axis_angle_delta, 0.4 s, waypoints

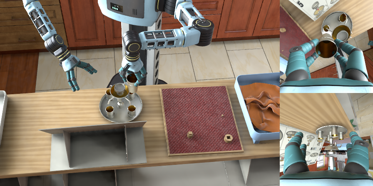R 454 -79 111, 16 69 -71, -97 22 0, 112, tips 19 -66 131, 19 66 131, -19 66 131, -19 -66 131. L 474 181 247, 0 1 -100, -14 -99 -1, 36, tips 19 26 130, 19 -26 131, -19 -25 131, -19 25 131. Base. Camera 1494 602 1525, -58 -22 -78, -36 93 0

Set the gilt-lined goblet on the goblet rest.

right position: 0.0 0.0 0.0; thumb: 0.0 0.0 0.0; index: 0.0 0.0 0.0; middle: 0.0 0.0 0.0; ring: 0.0 0.0 0.0
left position: -0.7 -5.2 -0.2; rotation: -0.99 -0.05 -0.11 0.3; gripper: 2.1; thumb: -0.1 -0.9 -0.3; index: 0.0 1.7 -0.5; middle: 0.0 1.5 -0.4; ring: 0.0 -1.5 -0.5
base: 0.0 0.0 0.0
